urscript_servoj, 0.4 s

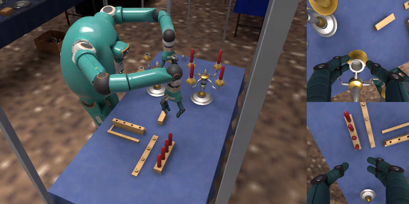R joints 77 77 -61 82 -86 94 52, 498 -412 1011, 0 0 -100, -87 49 0, 43, tips 0 -31 145, 12 30 147, -12 30 146. L joints 96 29 -72 87 -87 91 -60, 435 -29 986, -1 -1 -100, -75 -67 1, 37, tips 0 27 145, 12 -27 147, -12 -26 147. Torso joints 487. Base. Camera 550 -1329 1883, -12 74 -66, 99 14 -2
servoj([1.3460, 1.3424, -1.0691, 1.4322, -1.4926, 1.6322, 0.9138]) # right
rq_move(167) # right
set_thumb([0.000, -0.031, 0.145]) # right
set_index([0.012, 0.030, 0.147]) # right
set_middle([-0.012, 0.030, 0.146]) # right
servoj([1.6770, 0.4998, -1.2572, 1.5248, -1.5216, 1.5845, -1.0463]) # left
rq_move(180) # left
set_thumb([0.000, 0.027, 0.145]) # left
set_index([0.012, -0.027, 0.147]) # left
set_middle([-0.012, -0.026, 0.147]) # left
set_torso([0.487])
set_base([0.000, 0.000, 0.0000])

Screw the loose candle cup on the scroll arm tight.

rq_move(166) # right
set_thumb([0.000, -0.030, 0.145]) # right
set_index([0.012, 0.031, 0.147]) # right
servoj([1.6874, 0.5003, -1.2717, 1.5196, -1.5144, 1.5741, -0.1601]) # left
set_thumb([0.000, 0.028, 0.145]) # left
set_middle([-0.012, -0.027, 0.147]) # left
set_base([0.000, 0.000, 0.0002])
